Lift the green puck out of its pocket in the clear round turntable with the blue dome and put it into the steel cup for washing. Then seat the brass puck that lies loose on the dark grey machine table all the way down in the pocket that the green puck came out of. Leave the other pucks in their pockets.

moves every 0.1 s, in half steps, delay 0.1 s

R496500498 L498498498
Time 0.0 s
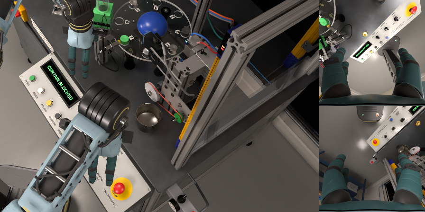C562 R493683314500600499514501599112t519434631i519566631m481566631r481434631e449661262 L470711399500600500486500401112t519566631i519434631m481434631r481566631e418684447

hold
hold
R498498496
L496500498
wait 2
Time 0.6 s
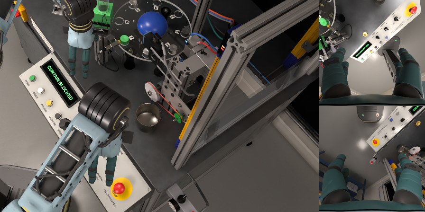C562 R493683314500600499514501599112t519434631i519566631m481566631r481434631e449661262 L470711399500600499486499401112t519566631i519434631m481434631r481566631e418683446

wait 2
R496500498 Lt500499500i500501500m500501500r500499500
L500500504500498500500t500488500i500512500m500512500r500488500
L503504510500494500500
L506506515500492500500t500489500i500511500m500511500r500489500
L506508517502490500500t500489500i500511500m500511500r500489500
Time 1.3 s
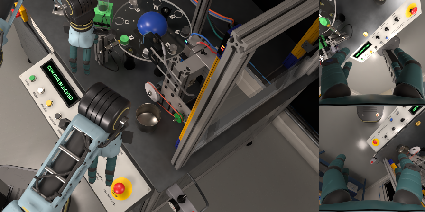C562 R493683314500600499514501599112t519434631i519566631m481566631r481434631e449662262 L471712400500600499488499401095t519555631i519444631m481444631r481556631e418685447

L506508515502492500500t500489500i500511500m500511500r500489500
Re500500502 L506508515500492500500t500489500i500511500m500511500r500489500e504524500
Re500500504 L506508517500490498500t500489500i500511500m500511500r500489500e498518500
L509514527500484500500t500496500i500509500m500509500r500491500e492516501
Re500498502 L515518539502480500500t500496500i500504500m500504500r500496500e486512504
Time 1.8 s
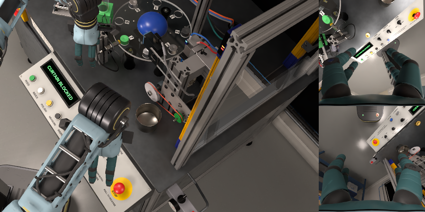C562 R493683314500600499514501599112t519434631i519566631m481566631r481434631e449661262 L473714404500600499495499400064t519539631i519459632m481459632r481541632e420692447

L518520548502476500500t500499500i500500499m500500499e488514503
L522522552502474500500t500493499i500508499m500508499r500492499e489514505
L523522556502474500500t500499500i500502500m500502500r500499500e490516501
L525524556502474500500r500499500e490512503
L525524556502472498500t500502500i500499500m500499500
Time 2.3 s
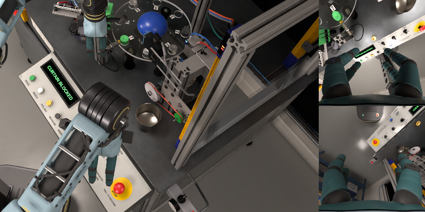C562 R493683314500600499514501599112t519434631i519566631m481566631r481434631e449661262 L479719416499600499516499401055t519536631i519465631m481465631r481536631e417696447

L525524556502472498500
L525524556502472498500
L525524556502472500500
L525526556502472500500
L525524556502472500500
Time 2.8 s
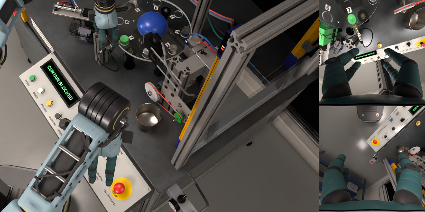C562 R493683314500600499514501599112t519434631i519566631m481566631r481434631e449661262 L484724428500600499535499406056t519536631i519464631m481464631r481536631e416697448

L524524554502472498500
L524524554502472498500
L524524550502474498500
L521522546502476498500
L516518536502480498500
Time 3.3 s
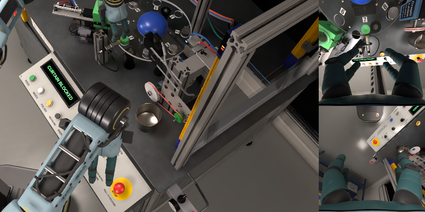C562 R493683314500600499514501599112t519434631i519566631m481566631r481434631e449661262 L489730440500600499553499415056t519536631i519464631m481464631r481536631e416697447

L511512527502486500500
L506506515502492500500
hold
L500498500
hold
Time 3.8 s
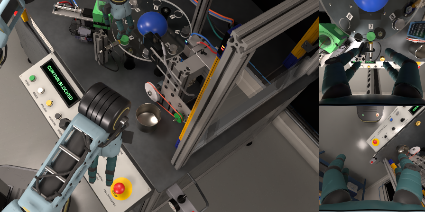C562 R493683314500600499514501599112t519434631i519566631m481566631r481434631e449661261 L492732445500600500560500420056t519536631i519464631m481464631r481536631e418696447

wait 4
L496496496
hold
L496496496
hold
hold
L498506498t500498500i500501500m500501500r500499500
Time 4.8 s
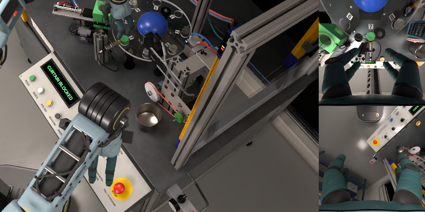C562 R493683314500600499514501599112t519434631i519566631m481566631r481434631e449661262 L492732445500600500560500420056t519536631i519464631m481464631r481536631e418696447

L498514500t500492499i500511498m500511498r500489498
L500522504t500495500i500505500m500505500r500495500
L503528506t500492499i500512498m500512498r500487498
L505534507t500500501i500499501m500499501r500501501
L505538509
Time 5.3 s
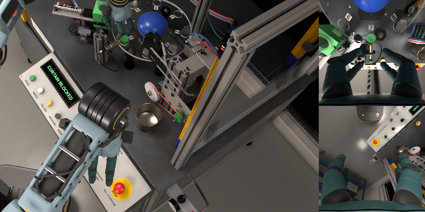C562 R493683314500600499514501599112t519434631i519566631m481566631r481434631e449661262 L493737446500600500560500420039t519528631i519474630m481474630r481526630e417696447

L503540510r500505501
L503542508500500498500
L500538504
L500536500i500499500m500499500
L498528500
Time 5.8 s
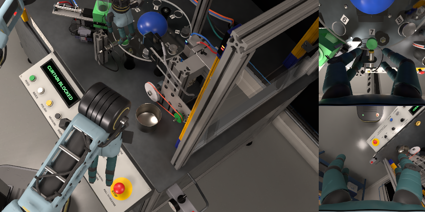C562 R493683314500600499514501599112t519434631i519566631m481566631r481434631e449661262 L494746448500600500560500420045t519531632i519470631m481470631r481531631e417697447

L498522498
L496512498
hold
hold
L498498498
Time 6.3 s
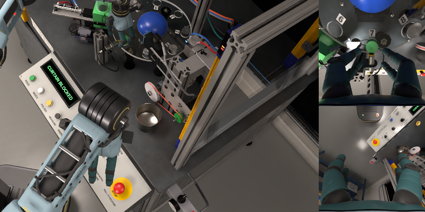C562 R493683314500600499514501599112t519434631i519566631m481566631r481434631e449661261 L494750448500600500560500420045t519531632i519469631m481469631r481531631e417698447

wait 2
L498502498
L496508498
L496512498
L496512500
L498512498
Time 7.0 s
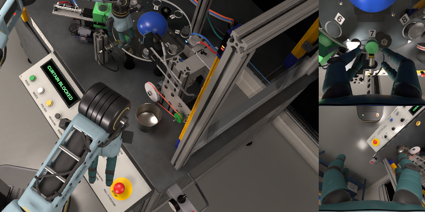C562 R493683314500600499514501599112t519434631i519566631m481566631r481434631e449661262 L494752448500600500560500420045t519531632i519469631m481469631r481531631e417698447

L498510498
L498510496
L498510498
L498512498
L498512498500500500500
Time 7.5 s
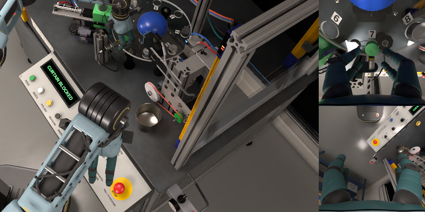C562 R493683314500600499514501599112t519434631i519566631m481566631r481434631e449661262 L494755448500600500560500420045t519531632i519469631m481469631r481531631e417698447

hold
hold
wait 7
L498498498t500494500i500510500m500510500r500495500
hold
L498498500t500494500i500505500m500505500r500494500
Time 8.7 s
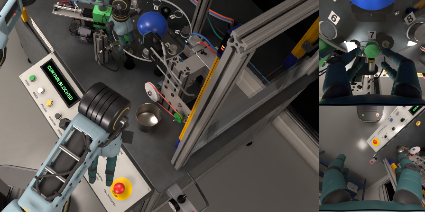C562 R493683314500600499514501599112t519434631i519566631m481566631r481434631e449661262 L494756448500600500560500420039t519528632i519473631m481473631r481529631e417698447

Lt500494500i500504500m500504500r500494500
L498498498r500494500
Lt500495498i500508498m500507498r500493498
Lt500491496i500515495m500514495r500488495
Lt500491496i500517494m500514495r500488495
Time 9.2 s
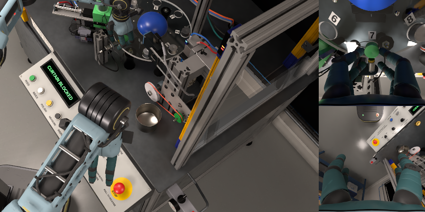C562 R493683314500600499514501599112t519434631i519566631m481566631r481434631e449661262 L494756448500600500560500420028t519522631i519478631m481481630r481520631e417698447

Lt500493498i500513496m500508498r500493498
Lm500504499r500499500
Lm500503499
Lt500494499i500511497
Lm500503499r500500501
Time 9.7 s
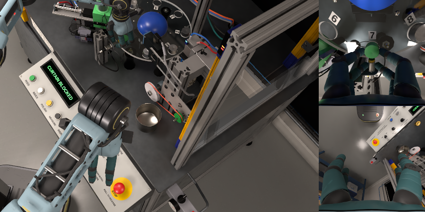C562 R493683314500600499514501599112t519434631i519566631m481566631r481434631e449661261 L494756448500600500560500420027t519522631i519479631m481485629r481514628e417698447

Li500510497m500502499
Lt500495498i500509497r500501500
Lt500495499m500492500r500508500
Lr500507499
Li500509498m500492499r500508500
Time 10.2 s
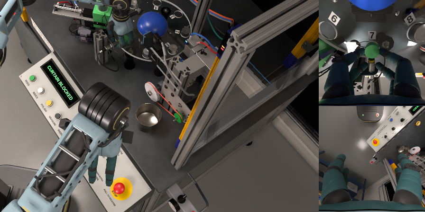C562 R493683314500600499514501599112t519434631i519566631m481566631r481434631e449661261 L494756448500600500560500420027t519522631i519479631m481480629r481520629e417698447

Li500508498m500491500r500509500
hold
hold
Lm500499500
hold
hold
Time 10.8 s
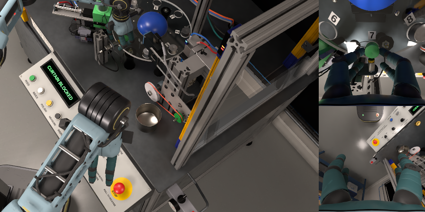C562 R493683314500600499514501599112t519434631i519566631m481566631r481434631e449661262 L494756448500600500560500420027t519522631i519479631m481472629r481528629e417698447

hold
L498494498
L498488498
L498482498
L498478498
L498472498
L498468500
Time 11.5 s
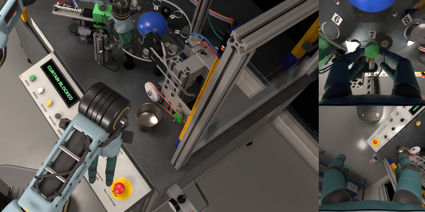C562 R493683314500600499514501599112t519434631i519566631m481566631r481434631e449661262 L494752448500600500560499420027t519522631i519479631m481472629r481528629e417698447

L496466498
L496464496
L495462493
L493462489
L488466479500504500500
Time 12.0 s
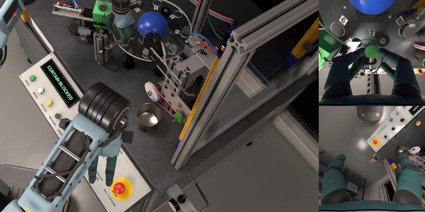C562 R493683314500600499514501599112t519434631i519566631m481566631r481434631e449661262 L494745448500600500560499420027t519522631i519479631m481472629r481528629e417697447

L484470470500508500500
L477478458500514500500
L470486447500518500500
L465492440500520500500e482512502
L464496436500520500500
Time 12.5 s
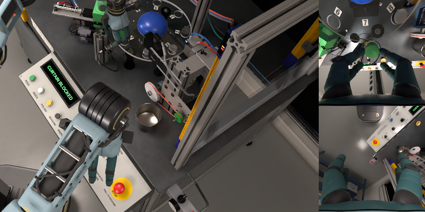C562 R493683314500600499514501599112t519434631i519566631m481566631r481434631e449661262 L490741440501600500553499415027t519522631i519479631m481472629r481528629e415700447

L466502435500520502500
L474506435498520502500
L485514437498522502500
L497518438498524500500
L507524439498526500500
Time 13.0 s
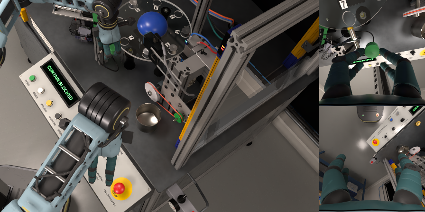C562 R493683314500600499514501599112t519434631i519566631m481566631r481434631e449661262 L485742426500600500539500408027t519522631i519479631m481472629r481528629e413702448

L515528438498526500500
L517532440498526500500
L519532439500526500500
L521532439500528498500
L523532441500528498500
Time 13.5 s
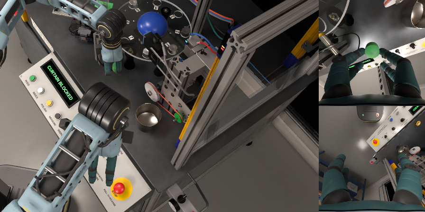C562 R493683314500600499514501599112t519434631i519566631m481566631r481434631e449661262 L490750412500600501518501402027t519522631i519479631m481472629r481528629e422693446

L527532440498526498500
L532530442498522498500
L536526444498514498500
L540522445e568446458
L542518447e571446450
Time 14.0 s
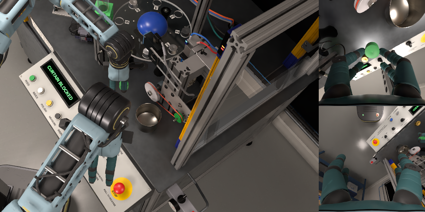C562 R493683314500600499514501599112t519434631i519566631m481566631r481434631e449661262 L496756401499600500504500400027t519522631i519479631m481472629r481528629e432684442

L546514446e568452446
L548512448e568458440
L551512450e565466436
L553510454e561472435
L552508458e555480435
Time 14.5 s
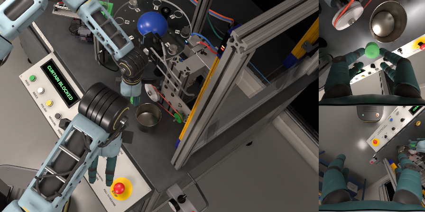C562 R493683314500600499514501599112t519434631i519566631m481566631r481434631e449661262 L507760390499600500503500400027t519522631i519479631m481472629r481528629e447674430

L548506462
L544504467
L537502474
L530500480
L517498486
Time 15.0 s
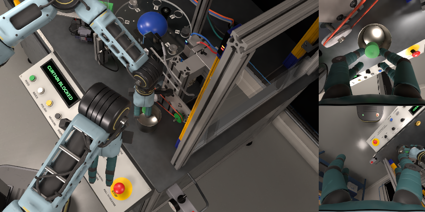C562 R493683314500600499514501599112t519434631i519566631m481566631r481434631e449661262 L517761383500600500503500400027t519522631i519479631m481472629r481528629e457672419

hold
L500498496
hold
hold
Lm500491502r500508502
Lm500484501r500515501
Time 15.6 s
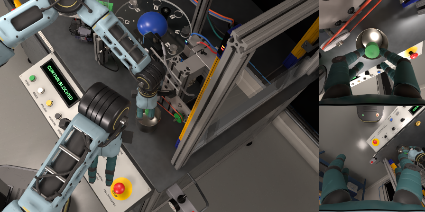C562 R493683314500600499514501599112t519434631i519566631m481566631r481434631e449661262 L519761381500600500504500400027t519522631i519479631m481472629r481529629e459672417

Lm500484501r500515501
Lm500487500r500513500
Lm500491500r500509500
Lm500492501r500507501
Lm500494501r500506501
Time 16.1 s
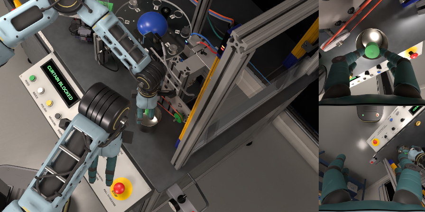C562 R493683314500600499514501599112t519434631i519566631m481566631r481434631e449661262 L519761381500600500504500400027t519522631i519479631m481452631r481548631e458672417

Lm500494501r500505501
hold
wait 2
L498500498
L498504498
L498512498
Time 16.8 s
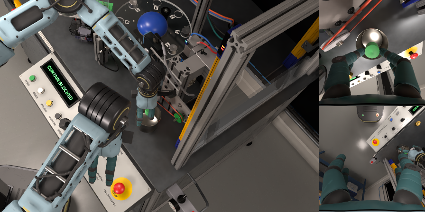C562 R493683314500600499514501599112t519434631i519566631m481566631r481434631e449661262 L519762381500600500504500400027t519522631i519479631m481446632r481553631e459672416

L496518498
L496524498
L496526498
L498526498
L498526498
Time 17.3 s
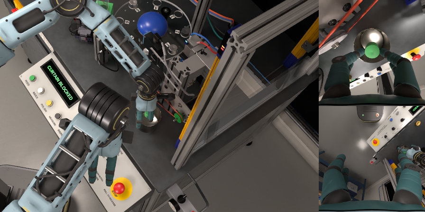C562 R493683314500600499514501599112t519434631i519566631m481566631r481434631e449661262 L519767381500600500504500400027t519522631i519479631m481446632r481553631e460674416

L498526500
L498524498
L496518498
L496512498
hold
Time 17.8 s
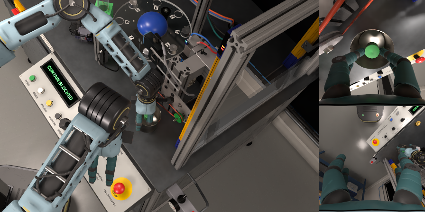C562 R493683314500600499514501599112t519434631i519566631m481566631r481434631e449661262 L519772382500600500503500400027t519522631i519479631m481446632r481553631e461676415

hold
hold
Lt500507500i500493500m500500499r500502500
L498498498t500513500i500490500
Lt500516499i500490500
Lt500506500i500494500
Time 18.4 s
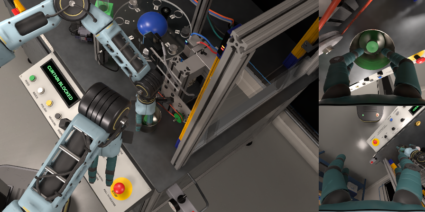C562 R493683314500600499514501599112t519434631i519566631m481566631r481434631e449661262 L519772382500600500504500400042t519531631i519474631m481446631r481554631e461676415

Lt500501500
Lt500496501i500493501
Lt500494501i500492502
Lt500492501
Lt500493501i500495502
Lt500497500i500499501
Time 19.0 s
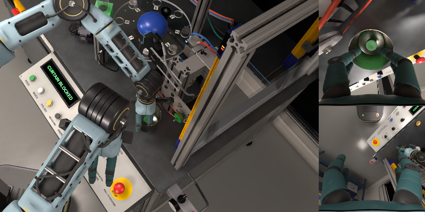C562 R493683314500600499514501599112t519434631i519566631m481566631r481434631e449661262 L519772381500600500503500400039t519523632i519468632m481446631r481554631e461676414

Lt500503500i500504500
Lt500505499i500509498
Lt500505499i500509497
Lt500505499i500504498
Lt500506500i500499500
